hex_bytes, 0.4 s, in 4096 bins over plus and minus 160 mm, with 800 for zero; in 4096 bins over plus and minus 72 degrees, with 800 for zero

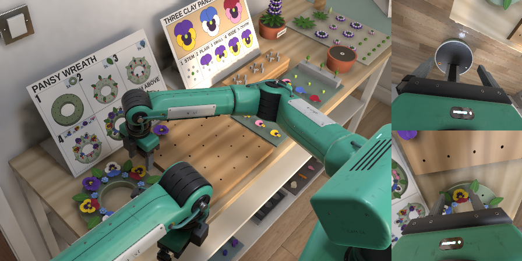R -118 937 778, -1 100 0, 75 1 -66, 60. L 8 787 419, 1 100 -1, 53 0 85, 110. Base. Camera 1019, 3 72 69, 100 -4 0

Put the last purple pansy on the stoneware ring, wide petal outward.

BAC6337FD8037F5C4D7BD800805800800800800000800800800
